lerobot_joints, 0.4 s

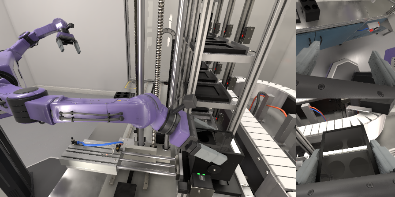R joints 113 72 64 31 82 33 -2, 545 -893 270, 64 -65 -41, -71 -71 0, 89. L joints 124 57 86 110 121 78 -38, 424 70 362, 0 -75 -67, -94 -23 26, 94. Torso joints 680. Camera 231 -1006 560, 54 69 -49, 80 -60 2
{"right_j1.pos": 113.4, "right_j2.pos": 71.7, "right_j3.pos": 63.8, "right_j4.pos": 31.2, "right_j5.pos": 82.4, "right_j6.pos": 32.9, "right_j7.pos": -1.8, "right_grip.pos": 94, "left_j1.pos": 124.0, "left_j2.pos": 57.1, "left_j3.pos": 85.6, "left_j4.pos": 109.7, "left_j5.pos": 121.5, "left_j6.pos": 77.9, "left_j7.pos": -37.9, "left_grip.pos": 100, "t1.pos": 679.9}

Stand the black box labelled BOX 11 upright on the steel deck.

{"right_j1.pos": 115.4, "right_j2.pos": 70.7, "right_j3.pos": 63.9, "right_j4.pos": 30.0, "right_j5.pos": 81.7, "right_j6.pos": 34.9, "right_j7.pos": -3.6, "right_grip.pos": 84, "left_j1.pos": 124.1, "left_j2.pos": 57.3, "left_j3.pos": 85.6, "left_j4.pos": 109.9, "left_j5.pos": 121.5, "left_j6.pos": 78.0, "left_j7.pos": -37.9, "left_grip.pos": 100, "t1.pos": 680.1}
